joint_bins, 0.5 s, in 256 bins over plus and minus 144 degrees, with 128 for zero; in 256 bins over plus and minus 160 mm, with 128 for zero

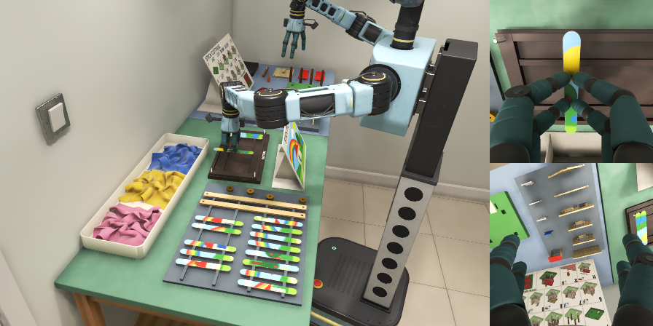R joints 90 48 -65 91 -89 115 134, 495 -253 320, 0 0 -100, 0 100 0, 112, tips 19 -66 131, 19 66 131, -19 66 131, -19 -66 131. L joints 83 42 -97 85 -94 78 -27, 525 216 77, -1 1 -100, 33 -94 -1, 1, tips 19 9 129, 19 -9 130, -19 -9 130, -19 8 130. Torso joints 711. Base. Camera -69 1231 798, 39 -74 -56, -88 -48 2

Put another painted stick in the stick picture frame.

128 128 128 128 128 128 128 255 128 128 128 128 128 128 128 128 128 128 128 128 127 110 129 110 129 129 128 0 128 128 128 128 128 128 128 128 128 128 128 128 129 128 128 128
